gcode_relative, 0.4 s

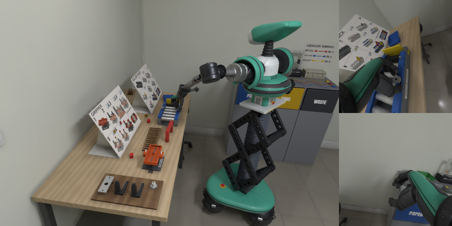R 461 -399 1046, 61 -6 -79, 41 -83 38, 36, tips 15 21 124, 24 73 125, 6 73 125, -10 40 66, -21 39 60. L 402 376 921, 0 0 -100, -95 31 0, 35, tips 15 -22 124, 23 -71 125, 7 -71 125, -10 -40 65, -22 -39 59. Base. Camera -690 1448 1686, 66 -59 -47, -66 -75 3

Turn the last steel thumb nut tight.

T1 G91 G1 X0.0 Y0.0 Z0.0 A0.0 B0.0 C0.0 S36.4
T2 G91 G1 X-0.1 Y-0.4 Z-0.9 A-0.1 B-0.1 C27.0 S34.1
T2 M100 (thumb) 0.2 -1.7 -0.1
